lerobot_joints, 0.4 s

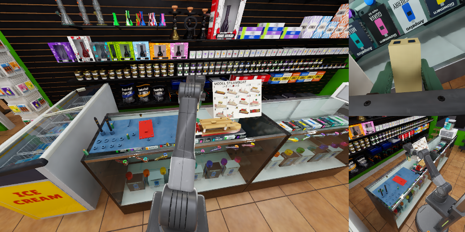R joints 5 62 28 0 89 5, 772 -123 66, 0 0 -100, 16 99 0, 41. Torso joints 480. Head 4 36. Camera -79 6 579, 81 6 -59, 7 -100 0
{"j1.pos": 4.7, "j2.pos": 62.3, "j3.pos": 28.4, "j4.pos": 0.3, "j5.pos": 89.1, "j6.pos": 4.5, "grip.pos": 37, "t1.pos": 480.0, "pan.pos": 4.0, "tilt.pos": 36.0}

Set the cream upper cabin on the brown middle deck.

{"j1.pos": 6.6, "j2.pos": 53.4, "j3.pos": 39.6, "j4.pos": 0.2, "j5.pos": 87.2, "j6.pos": 20.1, "grip.pos": 28, "t1.pos": 480.0, "pan.pos": 4.1, "tilt.pos": 36.0}
